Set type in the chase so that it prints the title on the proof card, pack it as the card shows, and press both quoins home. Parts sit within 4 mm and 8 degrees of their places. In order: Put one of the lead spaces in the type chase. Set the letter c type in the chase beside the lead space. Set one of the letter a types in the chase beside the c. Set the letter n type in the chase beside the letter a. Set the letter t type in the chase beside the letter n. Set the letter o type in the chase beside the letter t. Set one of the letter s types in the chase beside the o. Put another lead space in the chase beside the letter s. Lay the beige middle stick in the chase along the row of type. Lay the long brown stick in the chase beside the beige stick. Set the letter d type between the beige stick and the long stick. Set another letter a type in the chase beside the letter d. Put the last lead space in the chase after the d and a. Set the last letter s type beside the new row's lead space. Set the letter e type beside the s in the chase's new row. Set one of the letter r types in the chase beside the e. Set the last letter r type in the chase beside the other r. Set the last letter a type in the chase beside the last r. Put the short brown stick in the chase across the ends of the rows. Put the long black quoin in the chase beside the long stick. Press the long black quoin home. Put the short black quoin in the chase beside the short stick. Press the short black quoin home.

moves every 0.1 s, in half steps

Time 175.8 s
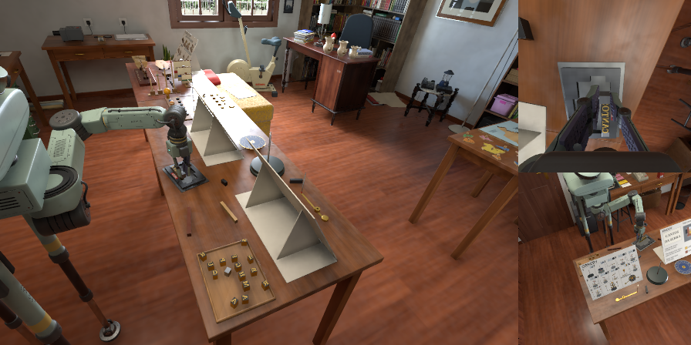C537 R432674476500600500423500437017e343623466

R500510500
R500508502
R500508500
R500510500
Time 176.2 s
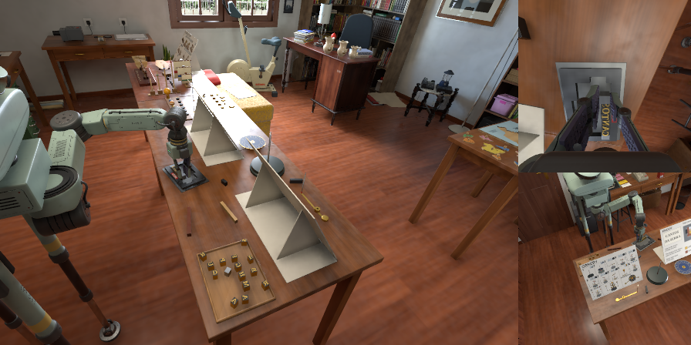C537 R432676477500600500423500437017e343624466

R500510500
R500510500
R500508500
R500508500e498498498
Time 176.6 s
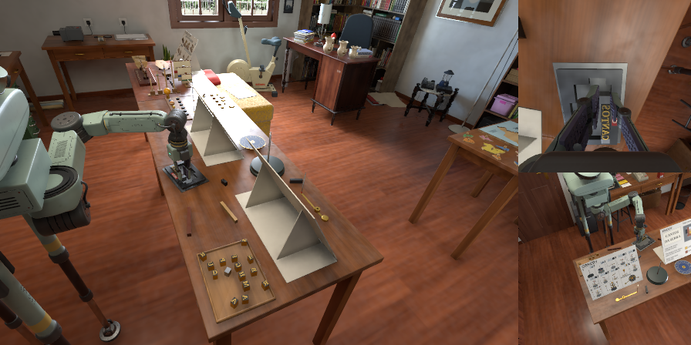C537 R432678477500600500423500437017e343625467

R500508500
hold
R498502502
R496502502
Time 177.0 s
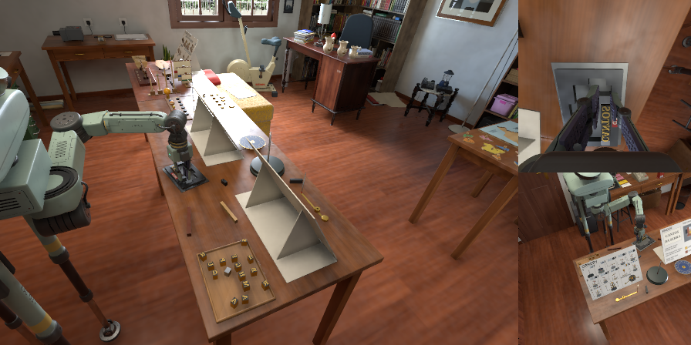C537 R432679477500600500423500437017e342625466

R496500502
hold
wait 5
R498502500
R496504498500500500515
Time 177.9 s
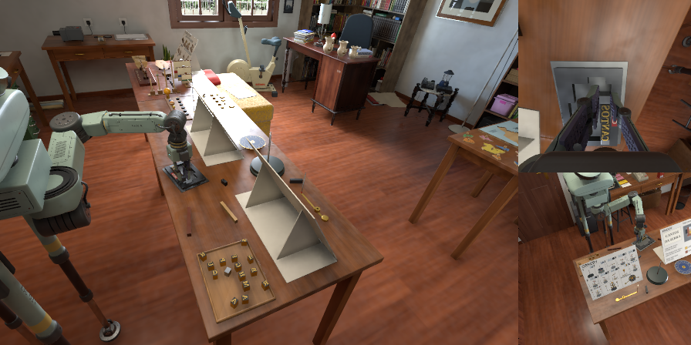C537 R431679477500600500423500437017e342625466

R498502498500500500505
hold
R500500500
hold
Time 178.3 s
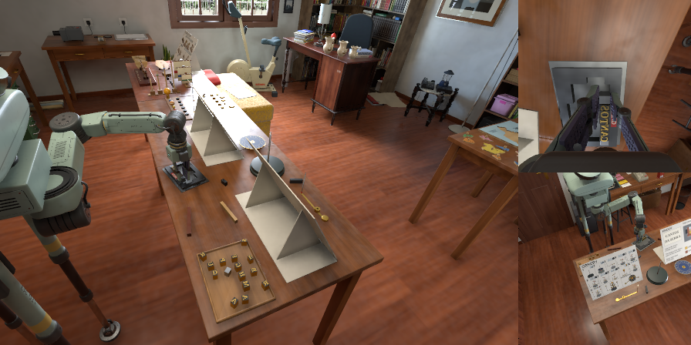C537 R431680477500600500423500437019e342625466

hold
hold
hold
R500492500
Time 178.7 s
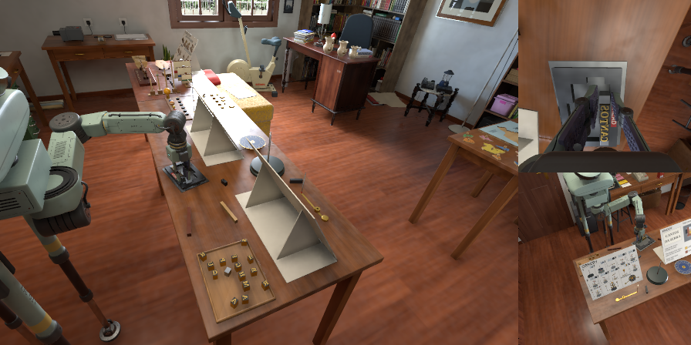C537 R431680477500600500423500437023e342625466

R500484500
R500472500
R500464500
R502454498e504474496
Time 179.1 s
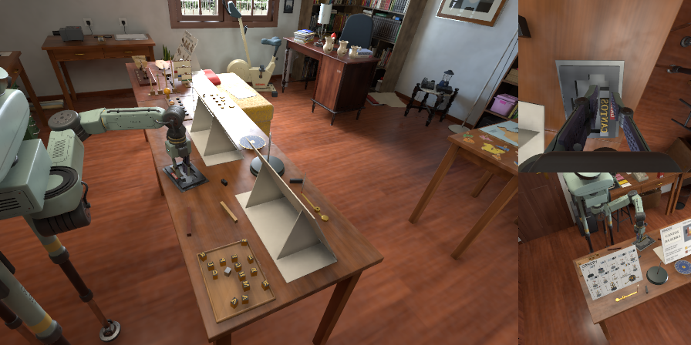C537 R431673477500600500423500437022e342623466

R506450496500502500500
R521458483
R538472470500502500500
R559486452500502500500e553478513
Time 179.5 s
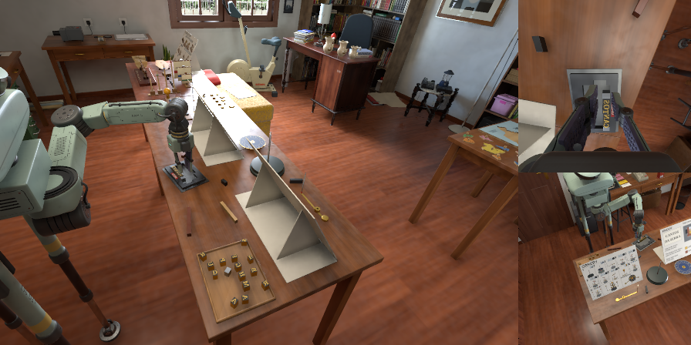C537 R437665472500600500422500438022e346618466

R572494439500504500500
R578500433e577482515
R584502431500504500500
R584500433e587486509
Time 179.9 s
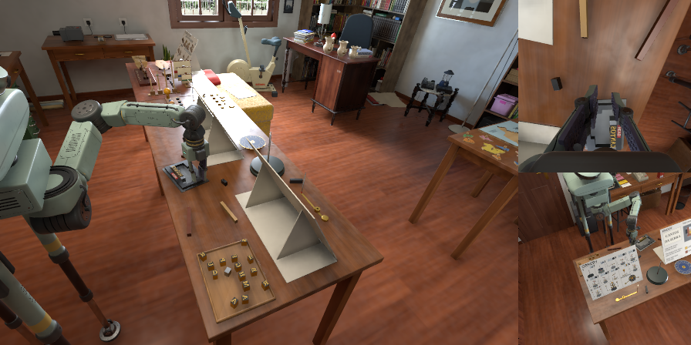C537 R453665458500600500420500440023e362614469

R584500431500504498500
R580500433e590488498
R578500435498504498500
R574500437e586490491
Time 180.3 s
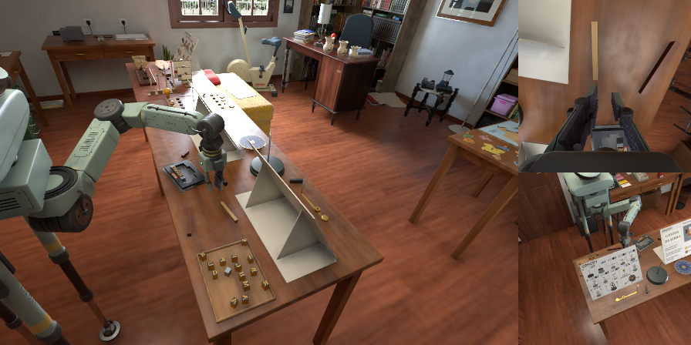C537 R470665444500600500419500442022e382612469

R567502444500504500500
R551508457
R540518467500502498500
R523530483e522510499
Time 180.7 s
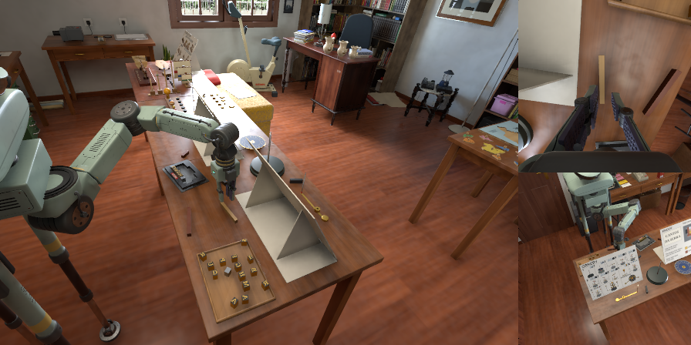C537 R481668435500600500418500443022e396612467

R511538491
R504538498
R500534500
R498524500
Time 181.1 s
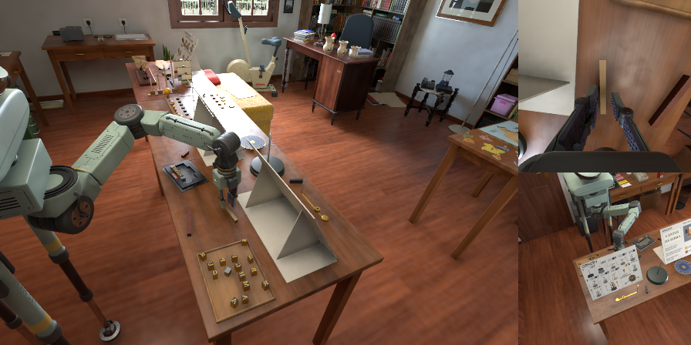C537 R481675435500600500418500443022e397615468

R498516500
R500508500
R500504500
hold
hold
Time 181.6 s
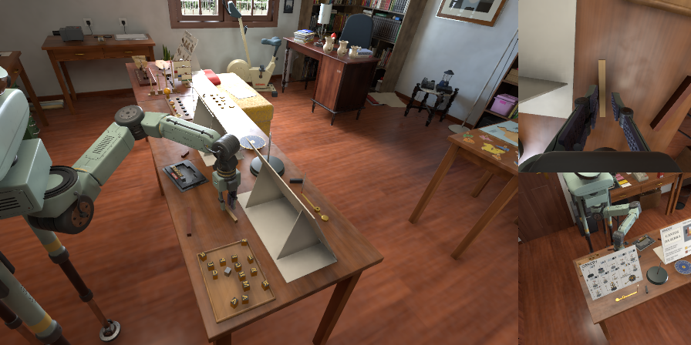C537 R481677435500600500418500443022e397616468

hold
R504500500
R508502500500500502500
R508504500500498502500
R504506500
